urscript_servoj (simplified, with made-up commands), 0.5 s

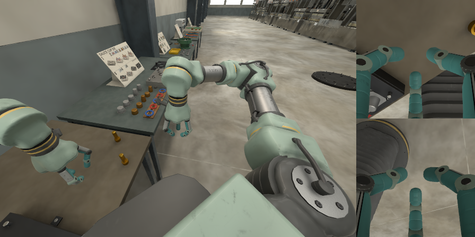R joints 97 52 -81 132 -119 121 -43, 360 -219 119, 0 0 -100, -13 -99 0, 26, tips 0 -21 146, 18 10 146, -19 11 146. L joints 98 37 -91 119 -119 110 -12, 420 142 85, 0 0 -100, 52 -86 0, 35, tips 0 25 146, 22 -13 146, -22 -13 146. Torso joints 324. Base. Camera 94 -45 494, 61 -40 -69, -55 -84 0
right: servoj([1.6881, 0.9074, -1.4076, 2.3104, -2.0742, 2.1123, -0.7423])
right: rq_move(208)
right: set_thumb([0.000, -0.021, 0.146])
right: set_index([0.018, 0.010, 0.146])
right: set_middle([-0.019, 0.011, 0.146])
left: servoj([1.7018, 0.6472, -1.5856, 2.0785, -2.0732, 1.9187, -0.2166])
left: rq_move(193)
left: set_thumb([0.000, 0.025, 0.146])
left: set_index([0.022, -0.013, 0.146])
left: set_middle([-0.022, -0.013, 0.146])
set_torso([0.324])
set_base([0.000, 0.000, 0.0000])

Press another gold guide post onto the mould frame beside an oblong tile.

right: servoj([1.6882, 0.9079, -1.4067, 2.3121, -2.0736, 2.1124, -0.7410])
right: rq_move(207)
right: set_index([0.017, 0.010, 0.146])
right: set_middle([-0.018, 0.011, 0.146])
left: servoj([1.7089, 0.3269, -1.6396, 1.5183, -2.0468, 1.8850, -0.4535])
left: rq_move(215)
left: set_thumb([0.000, 0.024, 0.147])
left: set_index([0.020, -0.012, 0.147])
left: set_middle([-0.021, -0.012, 0.147])
set_base([0.000, 0.000, -0.0001])
